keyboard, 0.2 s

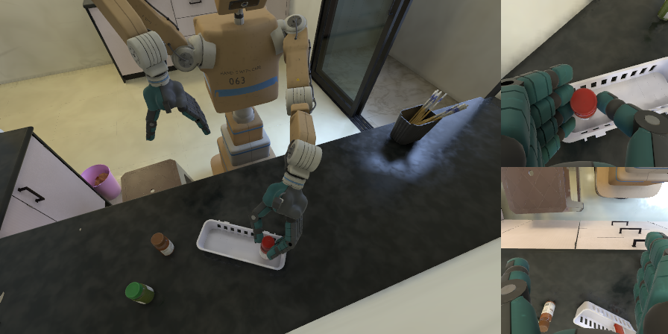R -268 542 586, 0 100 0, 94 0 33, 156, tips 0 -96 181, 43 93 184, 14 93 184, -14 93 184, -43 93 184. L 36 659 229, -36 70 -61, -86 1 51, 29, tips 0 29 179, 43 -26 183, 14 -26 183, -14 -26 183, -43 -26 183. Camera 1615, -2 80 60, 100 3 0

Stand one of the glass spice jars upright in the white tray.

L> f1 x15
